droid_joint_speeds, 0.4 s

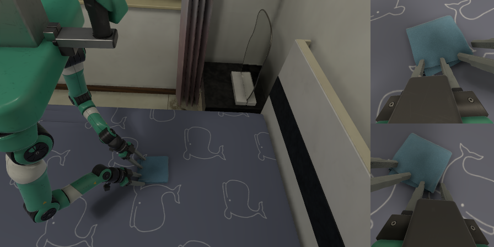R joints -47 -22 100 -21 -44 35, 231 -40 235, 57 24 -79, 40 -92 0, 40. L joints -51 -23 98 -30 -48 52, 232 59 230, 60 -15 -78, -24 -97 0, 40. Torso joints 58. Base. Camera 366 -565 1321, 8 63 -77, 100 -5 6

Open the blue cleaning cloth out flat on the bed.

[0.01, 0.00, 0.00, 0.02, 0.01, -0.04, 1.00, -0.01, 0.01, 0.00, 0.00, -0.03, 0.00, 0.62, 0.000, 0.000, 0.000, 0.000]
